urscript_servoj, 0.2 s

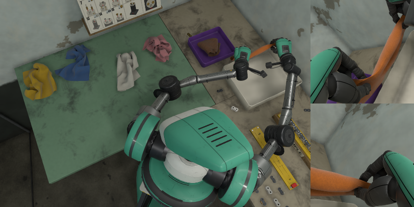R joints 87 25 -52 44 92 -28 -35, 844 -183 968, 56 28 -78, 70 34 63, 0, tips 14 38 125, 17 54 125, 7 45 63, -10 43 56, -22 42 51. L joints 87 1 -63 73 8 -84 64, 698 -61 969, 41 5 -91, -90 -12 -42, 0, tips 16 -38 124, 17 -54 125, 7 -45 63, -10 -43 56, -22 -41 51. Torso joints 166. Base. Camera -139 40 2042, 35 17 -92, 43 -90 0
servoj([1.5172, 0.4403, -0.9088, 0.7626, 1.5972, -0.4868, -0.6030]) # right
rq_move(255) # right
set_thumb([0.014, 0.038, 0.125]) # right
set_index([0.017, 0.054, 0.125]) # right
set_middle([0.007, 0.045, 0.063]) # right
set_ring([-0.010, 0.043, 0.056]) # right
set_little([-0.022, 0.042, 0.051]) # right
servoj([1.5130, 0.0189, -1.0978, 1.2774, 0.1440, -1.4625, 1.1208]) # left
rq_move(255) # left
set_thumb([0.016, -0.038, 0.124]) # left
set_index([0.017, -0.054, 0.125]) # left
set_middle([0.007, -0.045, 0.063]) # left
set_ring([-0.010, -0.043, 0.056]) # left
set_little([-0.022, -0.041, 0.051]) # left
set_torso([0.166])
set_base([0.000, 0.000, 0.0000])

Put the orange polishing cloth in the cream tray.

servoj([1.5059, 0.4097, -0.8867, 0.7088, 1.6220, -0.4846, -0.6785]) # right
set_thumb([0.016, 0.046, 0.123]) # right
set_index([0.018, 0.047, 0.123]) # right
set_little([-0.022, 0.042, 0.052]) # right
servoj([1.5108, 0.0022, -1.1211, 1.2373, 0.1458, -1.4628, 1.1513]) # left
rq_move(254) # left
set_thumb([0.016, -0.047, 0.120]) # left
set_index([0.018, -0.045, 0.121]) # left
set_little([-0.021, -0.041, 0.051]) # left
set_torso([0.165])
